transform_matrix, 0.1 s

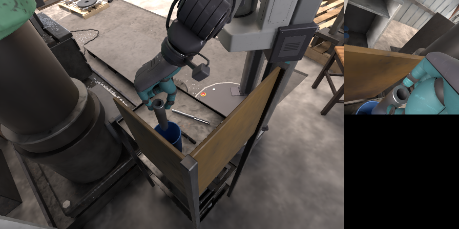R 381 687 293, 0 0 -100, 100 6 0, 8, tips 17 26 122, 16 66 123, 7 33 70, -8 29 64, -17 31 57. Camera 299 990 646, 10 -61 -79, -99 -1 -12
matrix: -0.059 0.998 0.002 0.381 0.998 0.059 0.002 0.687 0.001 0.002 -1.000 0.293; gripper: 0.008; thumb: 0.017 0.026 0.122; index: 0.016 0.066 0.123; middle: 0.007 0.033 0.070; ring: -0.008 0.029 0.064; little: -0.017 0.031 0.057

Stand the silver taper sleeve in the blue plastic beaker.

matrix: -0.059 0.998 0.000 0.381 0.998 0.059 0.010 0.686 0.010 0.000 -1.000 0.291; gripper: 0.000; thumb: 0.019 0.044 0.116; index: 0.018 0.048 0.119; ring: -0.009 0.029 0.062; little: -0.016 0.031 0.057
